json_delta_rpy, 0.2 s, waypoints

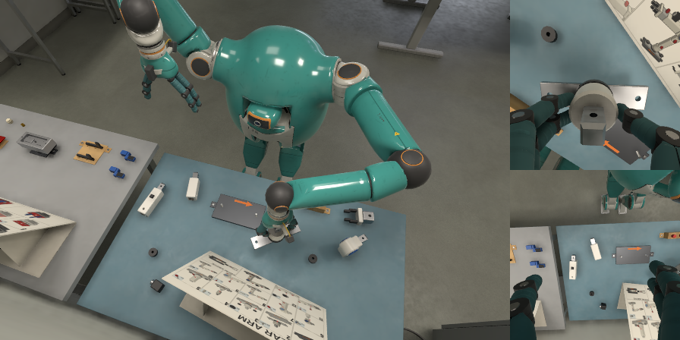R 290 -233 427, 0 0 -100, 0 100 0, 126, tips 0 -75 146, 12 74 147, -12 74 147. L 468 124 135, 1 1 -100, 60 -80 0, 45, tips 0 31 145, 12 -32 146, -12 -31 146. Base. Camera 760 155 967, -50 -16 -85, -28 96 -1

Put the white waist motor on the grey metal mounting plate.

{"right": {"position": {"x": -0.3, "y": -0.2, "z": 0.0}, "rotation": {"roll": 0.1, "pitch": 0.0, "yaw": 0.0}}, "left": {"position": {"x": -25.8, "y": -55.1, "z": -8.1}, "rotation": {"roll": 0.2, "pitch": 0.2, "yaw": -13.5}, "grip": 0.24, "thumb": {"thumb_x": 0.0, "thumb_y": -30.8, "thumb_z": -11.9}, "index": {"index_x": 0.0, "index_y": 26.6, "index_z": -8.0}, "middle": {"middle_x": 0.0, "middle_y": 24.5, "middle_z": -7.1}}}
